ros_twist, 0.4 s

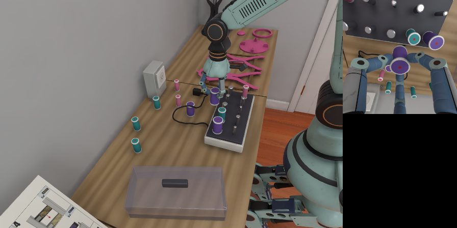R 344 -40 176, 1 1 -100, 35 94 1, 31, tips 0 -23 145, 21 11 145, -20 12 145. Base. Camera 193 627 716, 34 -64 -69, -92 -39 -9

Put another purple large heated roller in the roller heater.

twist: {linear: {x: -0.079, y: -0.060, z: -0.030}, angular: {x: 0.00, y: 0.00, z: 0.00}}
gripper: {position: 0.016}
thumb: {thumb_x: 0.000, thumb_y: 0.000, thumb_z: 0.000}
index: {index_x: 0.000, index_y: 0.000, index_z: 0.000}
middle: {middle_x: 0.000, middle_y: 0.000, middle_z: 0.000}
cmd_vel: {linear: {x: 0.000, y: 0.000}, angular: {z: 0.000}}
